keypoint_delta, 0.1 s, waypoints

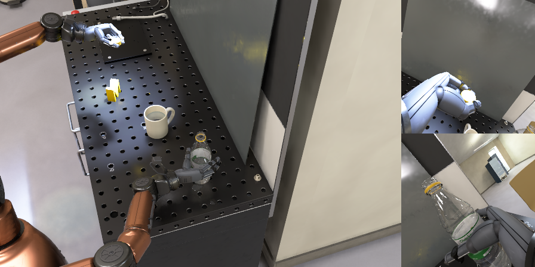R 1 1162 928, 41 0 91, 91 0 -41, 81, tips 13 -10 103, 18 89 104, 3 90 105, -11 90 102. L -259 925 1194, 76 29 -58, -60 0 -80, 8, tips 15 -22 103, 15 -46 104, 5 -39 51, -8 -37 46. Camera 1260, 0 75 66, 100 0 0

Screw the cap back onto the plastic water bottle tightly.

R501499499499500500499500501t500504501i500492501m500494500r500494500 L501500500503500506494500494t501472488i502517492m500501501r500500500
